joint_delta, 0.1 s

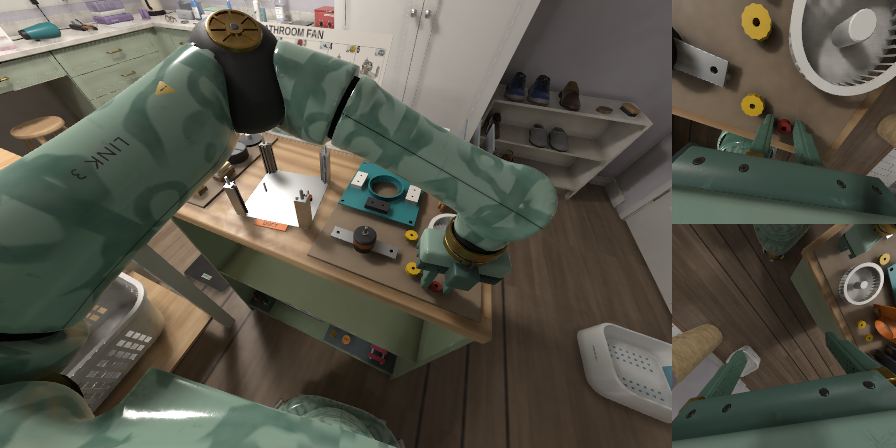R joints 150 67 -108 108 -120 142 -163, 419 -360 1113, 0 0 -100, 50 87 0, 110. L joints 118 -10 -109 90 130 -82 118, 396 -115 881, 0 0 -100, 0 -100 0, 28. Torso joints 233. Base. Head 14 51. Camera 186 18 1261, 61 16 -78, 25 -97 0

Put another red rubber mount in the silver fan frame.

L501497498500496501503496
